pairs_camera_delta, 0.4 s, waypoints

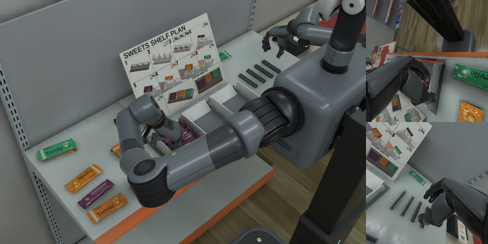R 361 -284 1714, -3 68 73, -66 -56 50, 42, tips 17 17 124, 26 76 125, 6 76 125, -13 40 67. L -64 74 1439, -28 45 85, -96 -13 -24, 47, tips 17 -15 124, 26 -78 125, 6 -78 124, -13 -40 67. Base. Camera 1194, 3 -69 -73

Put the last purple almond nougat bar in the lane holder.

R: position x=+0 y=+0 z=+0 grip=+1 thumb thumb_x=+0 thumb_y=+0 thumb_z=+0 index index_x=+1 index_y=+0 index_z=+0 middle middle_x=+0 middle_y=+0 middle_z=+0 ring ring_x=+0 ring_y=+0 ring_z=-1 | L: position x=-55 y=+23 z=-24 rotation rx=+5.1 ry=-13.7 rz=-30.1 grip=+1 thumb thumb_x=+0 thumb_y=+0 thumb_z=+0 index index_x=+0 index_y=+0 index_z=+0 middle middle_x=+0 middle_y=+0 middle_z=+0 ring ring_x=+0 ring_y=+0 ring_z=+0 | base forward=+0 left=+0 turn_left=+0.0
